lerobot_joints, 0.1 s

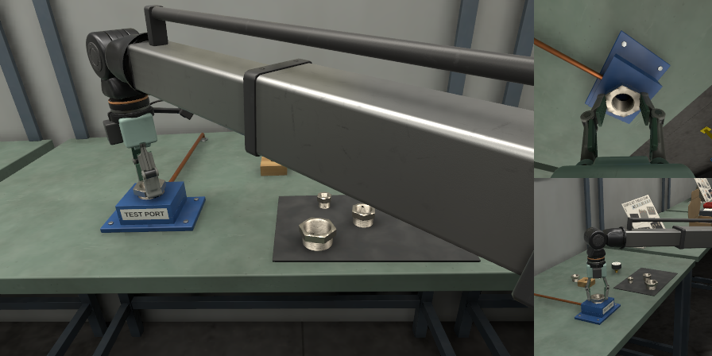R joints 41 96 216 216 0 -96 105, 715 -586 70, 0 -1 -100, -55 83 0, 52. Torso joints 565. Base. Camera 443 -16 354, 8 -89 -44, -100 -6 -6
{"j1.pos": 41.3, "j2.pos": 96.0, "j3.pos": 215.5, "j4.pos": 215.5, "j5.pos": -0.4, "j6.pos": -95.9, "j7.pos": 105.1, "grip.pos": 54, "t1.pos": 565.0, "forward.pos": 0.0, "left.pos": 0.0, "turn_left.pos": 0.0}

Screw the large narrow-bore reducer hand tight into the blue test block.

{"j1.pos": 41.3, "j2.pos": 96.0, "j3.pos": 215.9, "j4.pos": 215.9, "j5.pos": -0.3, "j6.pos": -96.1, "j7.pos": 139.8, "grip.pos": 44, "t1.pos": 565.1, "forward.pos": -0.2, "left.pos": 0.0, "turn_left.pos": 0.0}
